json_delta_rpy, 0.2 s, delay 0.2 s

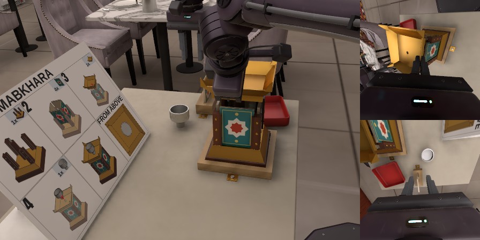R 568 -51 962, 1 0 -100, 100 4 0, 33. L 416 138 967, 2 -62 -78, -2 78 -62, 2. Camera 297 763 1296, 31 -79 -53, -94 -32 -8

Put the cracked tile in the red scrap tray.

{"left": {"position": {"x": 0.3, "y": 0.6, "z": 5.6}, "grip": 0.00}}
